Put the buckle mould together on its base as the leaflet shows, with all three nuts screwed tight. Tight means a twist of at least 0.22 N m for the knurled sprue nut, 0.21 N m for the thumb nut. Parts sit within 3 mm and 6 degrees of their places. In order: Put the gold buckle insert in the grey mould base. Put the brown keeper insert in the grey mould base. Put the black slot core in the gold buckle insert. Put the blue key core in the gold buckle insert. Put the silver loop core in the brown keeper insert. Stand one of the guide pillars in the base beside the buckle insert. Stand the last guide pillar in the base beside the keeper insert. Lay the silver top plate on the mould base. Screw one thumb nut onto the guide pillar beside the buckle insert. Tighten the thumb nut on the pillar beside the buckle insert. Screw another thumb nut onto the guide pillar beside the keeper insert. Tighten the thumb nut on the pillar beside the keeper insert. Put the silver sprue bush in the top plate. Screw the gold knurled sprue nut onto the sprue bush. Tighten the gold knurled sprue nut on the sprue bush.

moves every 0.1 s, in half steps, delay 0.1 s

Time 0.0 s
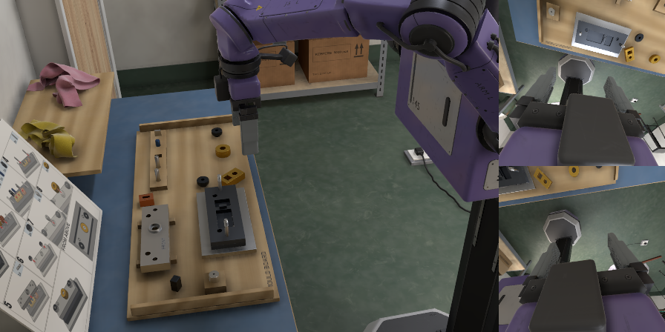C535 R510631568500600500484500599094e564604625 L492643481500600500484500599094e558571433

hold
B504500506
B513500521
R496500498 B524501539
L492504493 B531501550
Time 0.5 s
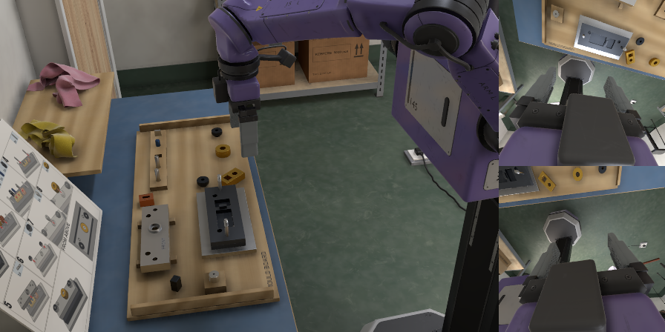C535 R505630564499600500480500598094e559605624 L490643477499600500480500598094e558571432

R488502491 B532501549
B525501539
B513500522
R514496508
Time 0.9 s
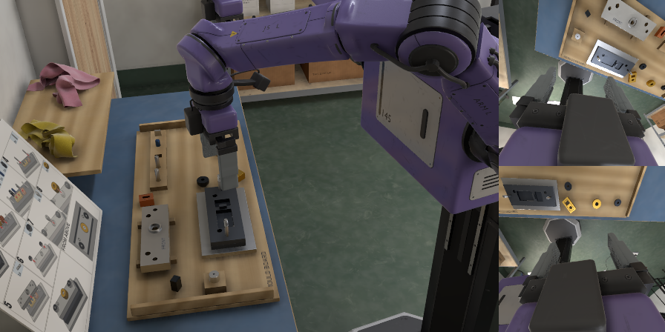C535 R483631545501600501467500594094e530604612 L480644456501600500467500594094e556571422

hold
hold
L495504499
hold
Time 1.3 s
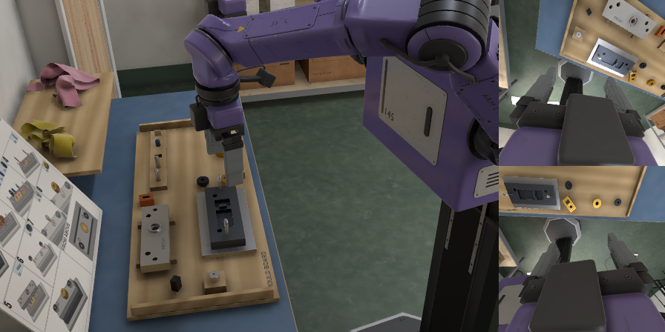C535 R485631546500600500467500594094e528604612 L482643458500600500467500594094e556571421

hold
hold
hold
hold
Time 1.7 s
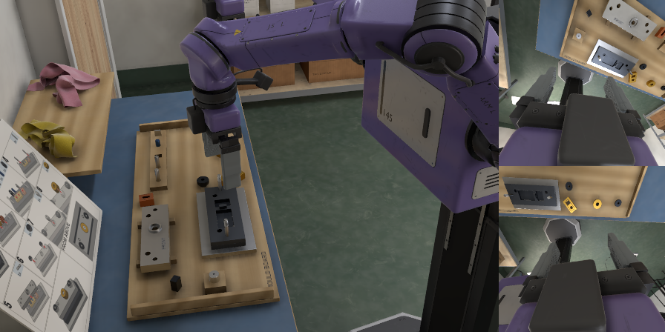C535 R485631546500600500467500594094e528604612 L482643457500600500467500594094e556571421

hold
L499500498
R502500499500500500460
R500508496500496500460 L505488497
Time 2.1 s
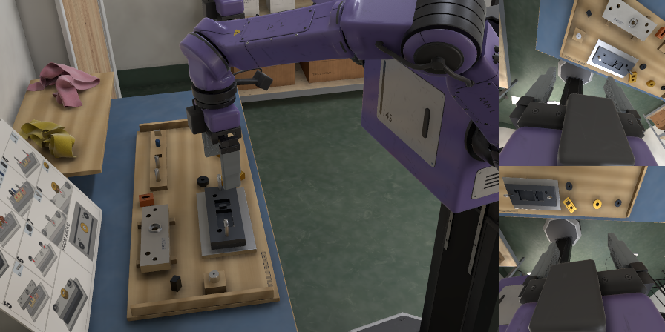C535 R484631546500600500467500594092e528604612 L481644457500600500467500594094e556571421

R496524489500490500468e487514498 L510476489
R495548480500484500500e480526498 L523464468
R494570474500478500500e478534499 L539462445
R493590467500474500500e480530498 L555464424
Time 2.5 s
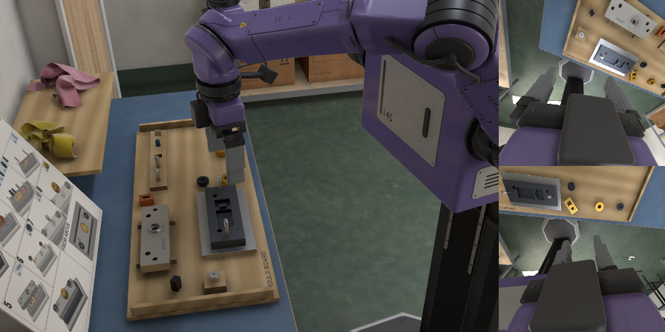C535 R484637543500600500460500592044e526606611 L484639454500600500467500594094e558569420

R492602463500472500500e479526496 L567470412
R492614463498474501500e480522493 L574478404
R490620467498474501500e483514494 L576486400
R489624474498478501500e481514490 L577494397
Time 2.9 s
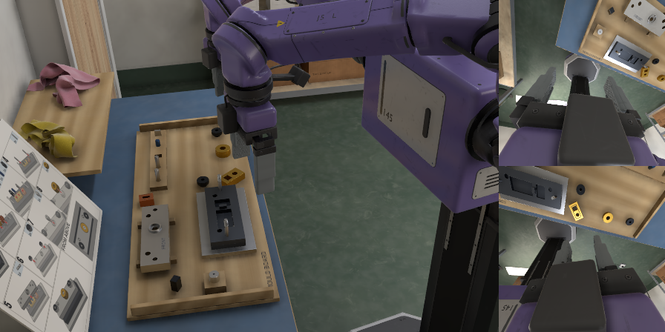C535 R482656537501600500446500584044e522611610 L496634438499600500467499594094e571565408

R490622478499480503500e478516490 L577500397e582520415
R496622481499484503500 L577506397e577546397
R502620483498486501500 L577510397e575572387
R504608486498490501500 L575514398e570588390
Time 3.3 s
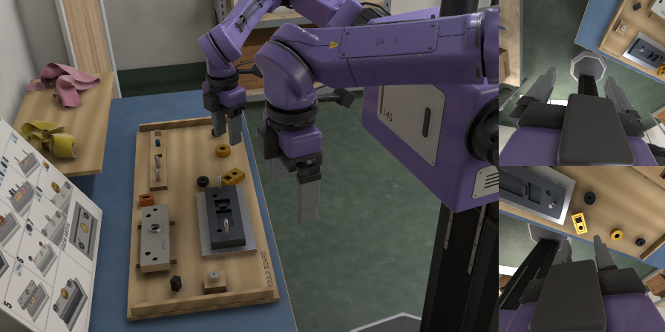C535 R481679533500600500436500577044e518613608 L510634419499600501467499594094e587568392

R499592491498494501500 L570518401e566602399
R500570496 L561526414e554604418
R499552498 L546534429e541598435
R500532500 L534538450e525580455
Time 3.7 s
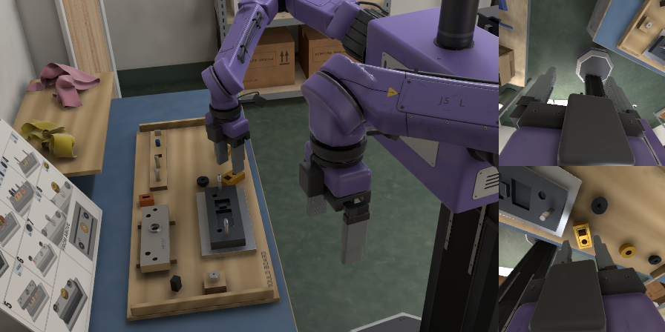C535 R481695531501600500433500574044e514616605 L522637402499600501467499594094e600586373

L520536470e515558470
L511528487
L504514495
hold
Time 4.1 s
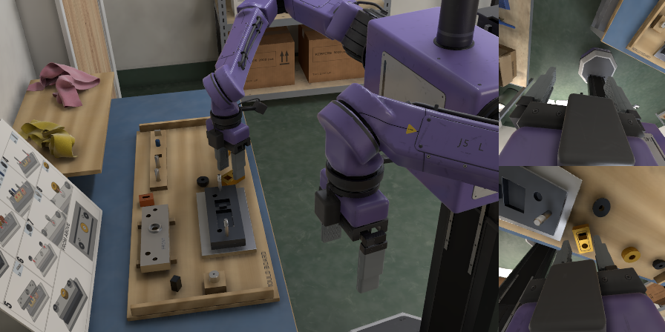C535 R481698531500600500433500574044e513617605 L526643397500600500467500594094e604598367

R500500500
hold
R500500500500498500500
R499504503500496500500
R499512505500492500500
